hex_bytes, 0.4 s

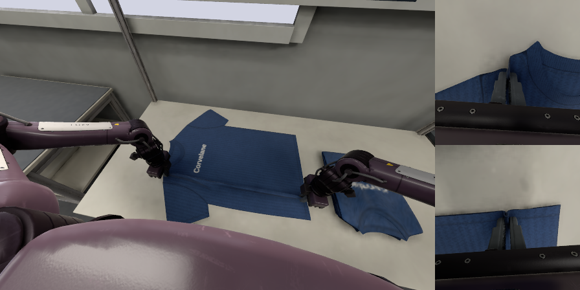R 365 637 181, 0 100 0, -18 0 -98, 7. L -245 637 296, 0 100 1, 19 -1 98, 4. Base. Head 11 54. Camera 651, 0 81 59, 100 0 0

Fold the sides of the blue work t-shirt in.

8047BC71F8187F97FFFD27FD846719800800800FFF800800800800800
